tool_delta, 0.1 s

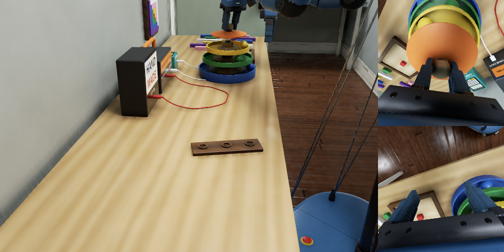R 345 353 1582, 0 100 0, -29 0 -96, 94. L 160 290 1494, -12 97 22, -88 0 -47, 35. Base. Camera 495, -1 44 90, 100 1 0

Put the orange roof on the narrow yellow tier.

R500501499 L501501499500500500490 B500500500
